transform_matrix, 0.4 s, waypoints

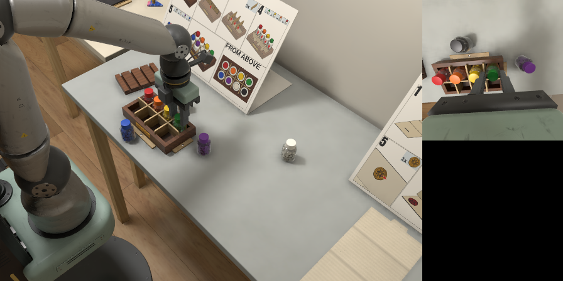R 376 -61 870, 0 0 -100, 0 -100 0, 33. Base. Camera -57 -635 1624, 44 47 -76, 73 -68 1
matrix: 1.000 0.001 0.001 0.376 0.001 -1.000 -0.002 -0.061 0.001 0.002 -1.000 0.870; gripper: 0.033
base: 0.000 0.000 0.000

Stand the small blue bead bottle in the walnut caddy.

matrix: 1.000 0.001 0.001 0.373 0.001 -1.000 -0.002 -0.060 0.001 0.002 -1.000 0.886
